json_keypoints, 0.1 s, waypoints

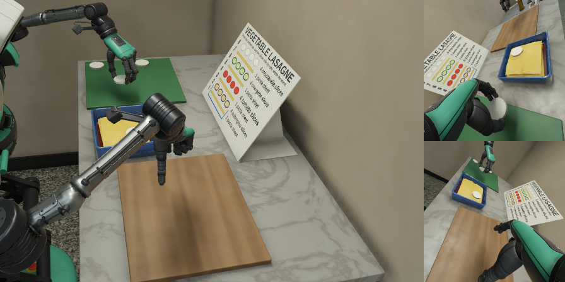R 494 -290 161, 0 -1 -100, 42 91 -1, 96, tips 15 -12 123, 24 104 125, 6 106 125, -10 40 66, -21 39 60. L 467 266 104, 1 0 -100, -64 76 -1, 47, tips 15 -14 124, 24 -76 125, 6 -77 125, -10 -41 61, -21 -40 55. Base. Camera 317 -1045 771, 28 77 -57, 95 -30 6
{"right": {"points": [493.9, -288.8, 281.1, 469.6, -342.2, 161.4, 518.2, -236.9, 160.8], "thumb": [14.8, -12.0, 122.7], "index": [23.7, 104.3, 124.8], "middle": [6.3, 106.5, 125.4], "ring": [-9.9, 40.3, 65.9], "little": [-20.9, 38.9, 59.8]}, "left": {"points": [466.1, 266.7, 224.2, 445.5, 291.8, 104.0, 488.6, 240.7, 104.5], "thumb": [15.0, -14.5, 124.3], "index": [23.6, -75.7, 125.3], "middle": [6.0, -77.0, 125.4], "ring": [-10.0, -41.1, 61.2], "little": [-21.3, -40.1, 55.4]}, "base": [0.0, 0.0, 0.000]}

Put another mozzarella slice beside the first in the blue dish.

{"right": {"points": [495.0, -288.1, 281.0, 470.7, -342.2, 161.6, 517.9, -236.2, 160.4], "thumb": [14.8, -12.1, 122.6], "index": [23.7, 105.7, 124.6], "middle": [6.3, 106.6, 125.4], "ring": [-9.9, 40.3, 66.0], "little": [-20.6, 39.0, 60.0]}, "left": {"points": [446.0, 206.2, 228.2, 429.9, 224.8, 108.0, 463.4, 185.6, 108.5], "thumb": [15.1, -18.7, 123.5], "index": [23.5, -73.8, 125.1], "middle": [6.0, -75.1, 125.1], "ring": [-10.0, -41.2, 61.1], "little": [-21.0, -40.2, 55.4]}, "base": [-0.1, 0.1, -0.001]}
